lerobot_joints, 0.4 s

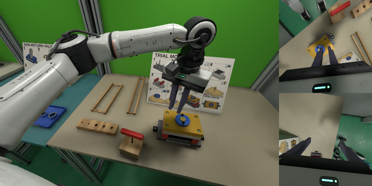R joints 113 56 -98 89 -77 102 -66, 481 -341 224, 0 0 -100, -99 -16 0, 128. L joints 97 12 -83 81 -84 99 -126, 475 16 181, 1 0 -100, 28 96 0, 22. Torso joints 373. Base. Camera 149 32 502, 71 29 -64, 38 -93 0
{"right_j1.pos": 112.8, "right_j2.pos": 56.0, "right_j3.pos": -97.6, "right_j4.pos": 89.2, "right_j5.pos": -77.3, "right_j6.pos": 101.5, "right_j7.pos": -65.9, "right_grip.pos": 100, "left_j1.pos": 97.4, "left_j2.pos": 12.3, "left_j3.pos": -83.3, "left_j4.pos": 81.4, "left_j5.pos": -84.2, "left_j6.pos": 98.9, "left_j7.pos": -126.0, "left_grip.pos": 17, "t1.pos": 372.8, "forward.pos": 0.0, "left.pos": 0.0, "turn_left.pos": 0.0}

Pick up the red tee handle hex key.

{"right_j1.pos": 112.8, "right_j2.pos": 56.1, "right_j3.pos": -97.6, "right_j4.pos": 89.2, "right_j5.pos": -77.3, "right_j6.pos": 101.5, "right_j7.pos": -65.8, "right_grip.pos": 100, "left_j1.pos": 97.8, "left_j2.pos": 21.9, "left_j3.pos": -83.3, "left_j4.pos": 96.5, "left_j5.pos": -81.8, "left_j6.pos": 98.7, "left_j7.pos": -87.0, "left_grip.pos": 25, "t1.pos": 372.8, "forward.pos": 0.0, "left.pos": 0.0, "turn_left.pos": 0.0}
